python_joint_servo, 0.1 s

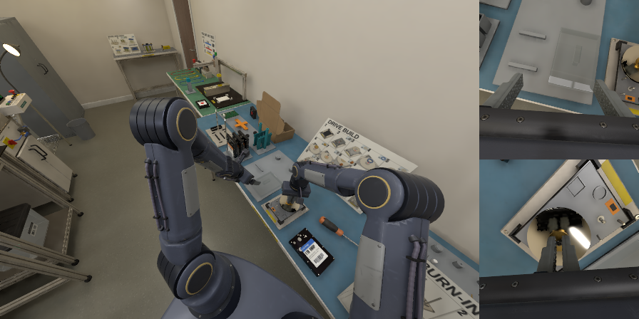R joints -29 60 -5 81 -18 50 16, 503 21 54, 0 0 -100, -38 92 0, 8. L joints -10 24 -26 124 107 15 40, 491 234 126, 61 -22 -76, -35 -94 0, 101. Torso joints 579. Camera 43 41 735, 61 34 -71, 49 -87 0
right.servo_j([-0.498, 1.039, -0.083, 1.414, -0.316, 0.872, 0.282])
right.gripper.move(0.008)
left.servo_j([-0.169, 0.427, -0.462, 2.162, 1.860, 0.259, 0.691])
left.gripper.move(0.101)
torso.move(0.579)

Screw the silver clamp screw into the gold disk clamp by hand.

right.servo_j([-0.566, 1.049, -0.196, 1.409, -0.186, 0.858, 0.680])
right.gripper.move(0.000)
